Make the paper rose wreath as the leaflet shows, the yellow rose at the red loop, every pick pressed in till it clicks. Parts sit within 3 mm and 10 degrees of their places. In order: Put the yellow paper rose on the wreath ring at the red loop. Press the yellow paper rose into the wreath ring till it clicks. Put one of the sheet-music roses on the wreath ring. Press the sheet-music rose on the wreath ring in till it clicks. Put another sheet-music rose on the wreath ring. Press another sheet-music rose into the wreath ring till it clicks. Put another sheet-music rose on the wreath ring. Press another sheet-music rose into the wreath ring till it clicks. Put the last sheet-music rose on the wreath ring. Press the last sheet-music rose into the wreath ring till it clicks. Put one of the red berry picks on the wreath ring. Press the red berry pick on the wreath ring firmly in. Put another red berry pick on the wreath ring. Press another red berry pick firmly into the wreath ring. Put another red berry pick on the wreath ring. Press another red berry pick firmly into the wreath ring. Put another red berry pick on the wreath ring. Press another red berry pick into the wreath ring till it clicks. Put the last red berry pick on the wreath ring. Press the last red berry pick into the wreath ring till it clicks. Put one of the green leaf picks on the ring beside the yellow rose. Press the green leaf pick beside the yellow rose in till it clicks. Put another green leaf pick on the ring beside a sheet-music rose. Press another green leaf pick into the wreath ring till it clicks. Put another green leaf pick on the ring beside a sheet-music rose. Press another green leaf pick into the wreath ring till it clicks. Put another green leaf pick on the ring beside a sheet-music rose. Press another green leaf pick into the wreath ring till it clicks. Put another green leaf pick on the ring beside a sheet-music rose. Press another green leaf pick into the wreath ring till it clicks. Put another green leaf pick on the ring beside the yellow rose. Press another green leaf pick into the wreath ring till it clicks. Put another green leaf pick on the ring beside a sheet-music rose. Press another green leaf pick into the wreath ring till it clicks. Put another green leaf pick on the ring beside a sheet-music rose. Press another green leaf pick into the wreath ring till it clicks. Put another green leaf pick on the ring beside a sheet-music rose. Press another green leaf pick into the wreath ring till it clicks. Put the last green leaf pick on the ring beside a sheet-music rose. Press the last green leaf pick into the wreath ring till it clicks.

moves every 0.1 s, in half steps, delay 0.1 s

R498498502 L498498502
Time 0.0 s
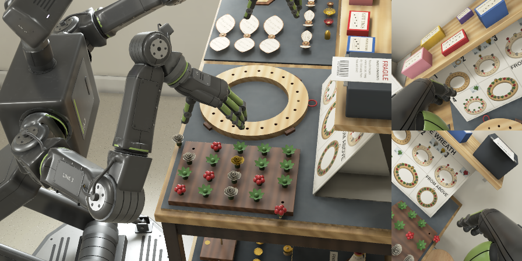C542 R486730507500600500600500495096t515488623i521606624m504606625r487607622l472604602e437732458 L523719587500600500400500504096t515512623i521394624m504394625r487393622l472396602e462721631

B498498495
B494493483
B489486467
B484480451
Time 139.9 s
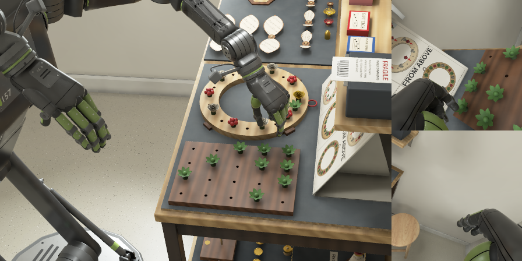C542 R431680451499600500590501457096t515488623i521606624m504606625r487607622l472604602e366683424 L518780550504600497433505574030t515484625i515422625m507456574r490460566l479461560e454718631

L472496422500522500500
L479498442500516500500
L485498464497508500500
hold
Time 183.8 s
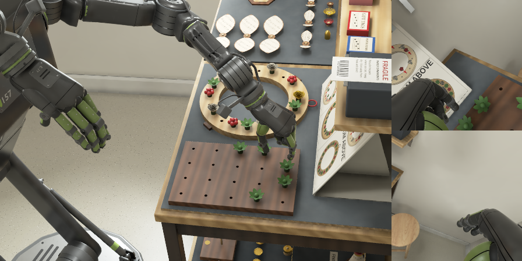C542 R431680451499600500590501457096t515488623i521606624m504606625r487607622l472604602e366683424 L523780525504600497412505547030t515485625i515422626m506457574r490460566l478461560e459729604

L512498450502494499500
L506496477
hold
hold
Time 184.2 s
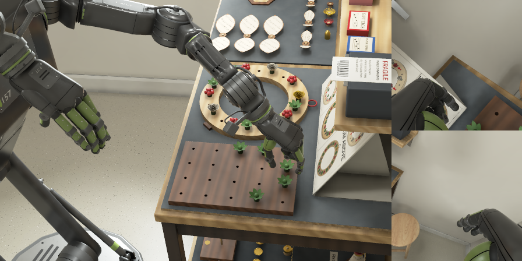C542 R430680451499600500590501457096t515488623i521606624m504606625r487607622l472604602e366683424 L525780518504600498410505544030t515485625i515422626m506457574r490460566l478461560e460728595

hold
hold
L500498503
L499500506
hold
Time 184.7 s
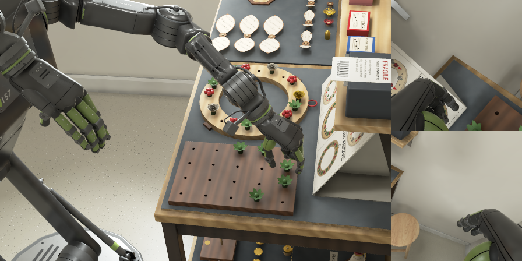C542 R430680451499600500590501457096t515488623i521606624m504606625r487607622l472604602e366683424 L525780518505600498410505544030t515485625i515422626m506457574r490460566l478461560e460728595

hold
hold
L497516502
L494536502
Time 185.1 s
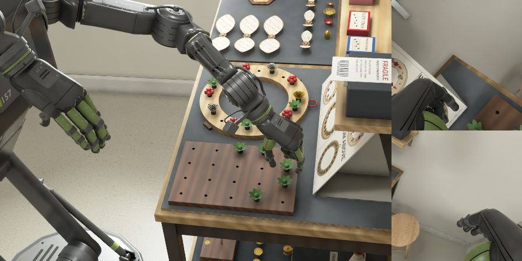C542 R430680451499600500590501457096t515488623i521606624m504606625r487607622l472604602e366683424 L525780519505600498410505544030t515485625i515422626m506457574r490460566l478461560e460728596

L496548501
L498546501
L497538502
L497526502
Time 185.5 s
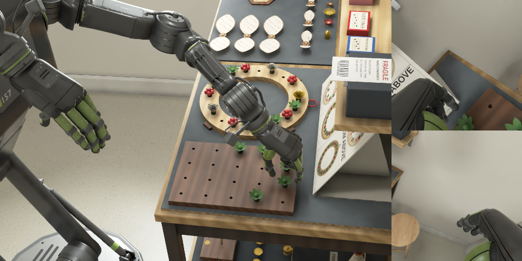C542 R430680451499600500590501457096t515488623i521606624m504606625r487607622l472604602e366683424 L525791519504600498410505544030t515485625i515422626m506457574r490460566l478461560e458734594

L498512501
hold
hold
hold
